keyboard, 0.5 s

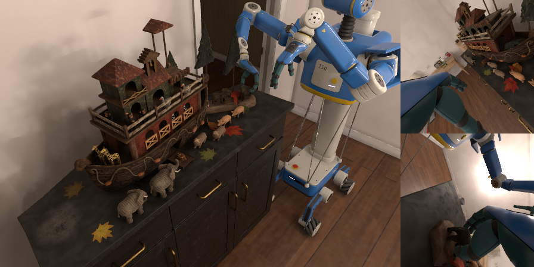R 206 745 1257, -26 83 -48, 74 -15 -66, 40, tips 15 19 125, 21 74 125, 4 74 125. L 290 541 975, 0 100 0, 73 0 68, 96, tips 15 12 123, 21 -106 124, 4 -106 125. Base. Camera 816, -3 63 77, 100 4 0

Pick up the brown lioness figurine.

R> x16 thumb 0 5 0 index 0 -5 0 middle 0 -8 0
